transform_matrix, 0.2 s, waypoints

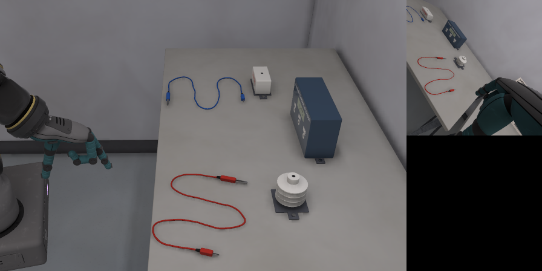R 290 -232 299, 0 0 -100, 100 0 0, 61, tips 13 -11 103, 13 89 104, 5 37 63. Base. Camera 343 -835 791, 20 78 -59, 97 -24 1
matrix: 0.000 1.000 0.002 0.290 1.000 0.000 0.002 -0.232 0.002 0.002 -1.000 0.299; gripper: 0.061; thumb: 0.013 -0.011 0.103; index: 0.013 0.089 0.104; middle: 0.005 0.037 0.063
base: 0.000 0.000 0.000

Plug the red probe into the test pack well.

matrix: 0.000 1.000 0.002 0.291 1.000 0.000 0.001 -0.230 0.001 0.002 -1.000 0.299; thumb: 0.013 -0.010 0.103; index: 0.014 0.089 0.104
base: 0.009 0.022 -0.012
